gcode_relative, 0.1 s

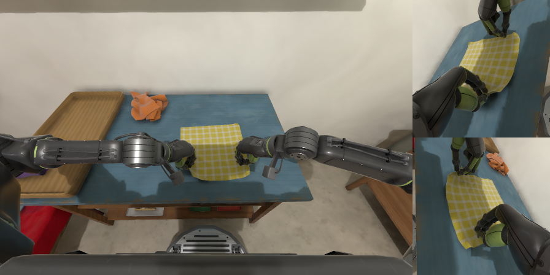R 369 -134 803, 0 0 -100, 66 75 0, 0, tips 16 48 121, 23 53 124, 6 51 123, -10 43 56, -22 42 51. L 356 70 804, 0 0 -100, -75 66 0, 0, tips 16 -42 123, 24 -55 125, 6 -55 124, -10 -43 56, -22 -42 51. Base. Head 0 51. Camera 97 0 1290, 62 0 -78, 0 -100 0

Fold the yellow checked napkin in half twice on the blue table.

T1 M100 (thumb) -1.0 -6.0 2.0
T1 M100 (index) 1.2 3.0 0.3
T1 M100 (middle) 0.2 3.8 1.2
T1 M100 (ring) -0.2 -0.7 1.9
T1 M100 (little) 0.4 -0.3 1.7
T2 G91 G1 X0.0 Y0.0 Z0.0 A0.0 B0.0 C0.0 S0.5
